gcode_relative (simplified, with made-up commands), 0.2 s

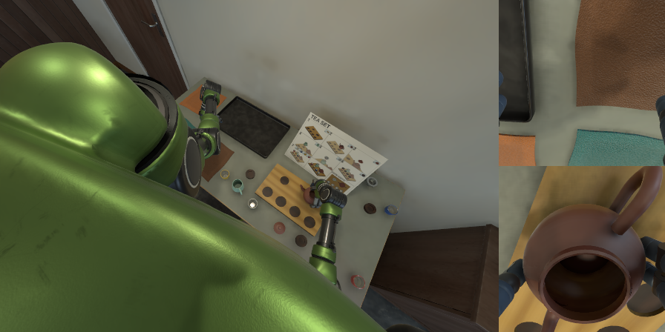R 476 -87 71, 1 0 -100, -83 -55 0, 90, tips 0 -53 146, 12 55 147, -12 54 147. L 443 595 141, 0 0 -100, -100 0 0, 126, tips 0 75 145, 12 -74 147, -12 -74 147. Base. Head 37 65. Camera 82 39 967, 33 25 -91, 61 -80 0

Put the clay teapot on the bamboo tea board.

T1 G91 G1 X0.0 Y0.0 Z-2.8 A0.0 B0.0 C0.0 S75.3
